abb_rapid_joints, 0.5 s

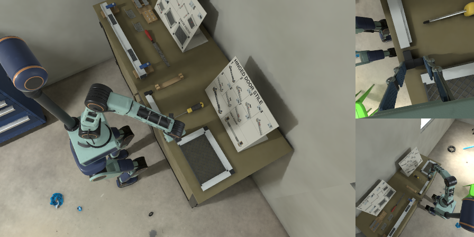R joints 24 19 -15 106 16 64 -137, 394 -211 29, 0 21 -98, 100 0 0, 50. Torso joints 304. Base. Camera 236 -599 1355, 16 33 -93, 88 -47 -1
MoveAbsJ [24.1,18.6,-15.0,106.4,15.9,64.1,-136.6], vmax, fine, tool0;
g_MoveTo 49.5;
Set_torso [304.4];
Set_base [0.0,0.0,0.0];

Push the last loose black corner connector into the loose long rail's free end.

MoveAbsJ [24.2,19.3,-14.8,106.8,16.1,63.1,-136.8], vmax, fine, tool0;
g_MoveTo 39.9;
Set_base [-0.1,0.0,0.0];
